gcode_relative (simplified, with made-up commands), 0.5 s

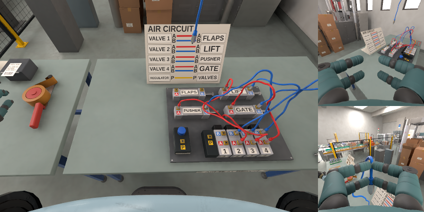R 518 -171 1619, 60 80 -6, 80 -60 1, 0, tips 19 -7 109, 19 8 109, -19 10 107, -19 -10 108. L 375 401 1164, 67 -71 -21, -73 -68 1, 26, tips 19 21 109, 19 -21 109, -19 -21 109, -19 21 109. Base. Head 0 57. Camera 123 2 1478, 54 0 -84, 0 -100 0

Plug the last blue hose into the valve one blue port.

T1 G91 G1 X0.0 Y-0.1 Z0.0
T2 G91 G1 X0.0 Y-0.1 Z0.0 A0.0 B0.0 C0.0 S26.6
M100 (base) -2.0 6.3 0.0
